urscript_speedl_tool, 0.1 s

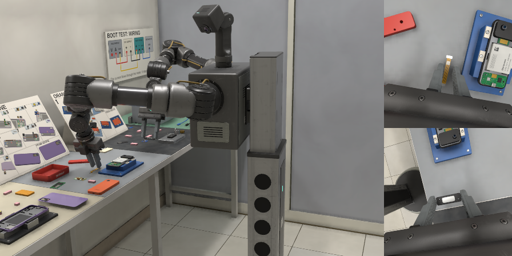R -200 501 1882, -14 94 -30, -91 0 42, 51. L -404 569 1717, 14 94 31, 91 0 -41, 20. Base. Camera 1396, -1 24 97, 100 3 0

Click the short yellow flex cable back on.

speedl(in_tool([0.000, 0.000, 0.000, 0.00, 0.00, 0.00]), a=5) # right
rq_move(175) # right
speedl(in_tool([-0.009, 0.002, 0.022, 0.00, 0.00, 0.00]), a=5) # left
rq_move(210) # left
set_base([0.000, 0.000, 0.00])
